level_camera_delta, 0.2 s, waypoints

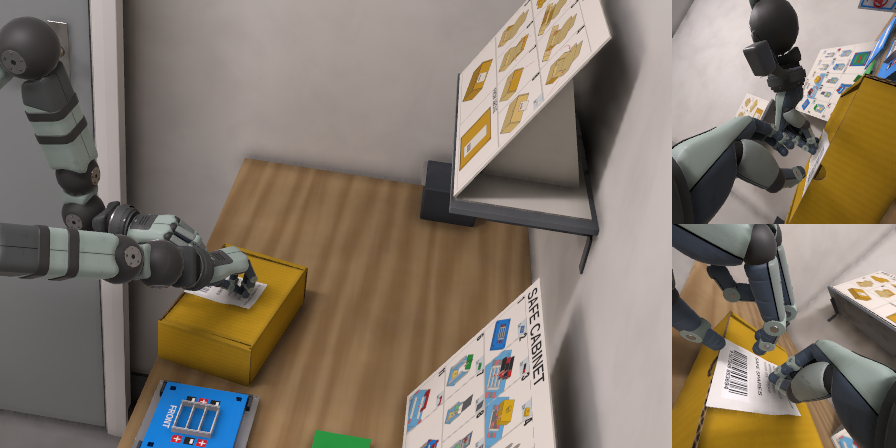R -68 946 1242, 25 92 31, 70 -39 60, 0, tips 10 40 102, 19 40 105, 2 43 106, -11 42 103. L -137 922 1269, 79 61 -6, -55 75 38, 24, tips 12 -19 104, 19 -55 105, 5 -56 105, -9 -34 55. Base. Camera 1812, 6 54 84, 99 -10 0

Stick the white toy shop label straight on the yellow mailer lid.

R491504503500500501500t501498500i500500500m500498500r500501500 L491489508500498502504t500503500i501493500m500493500r500500500 B500500500
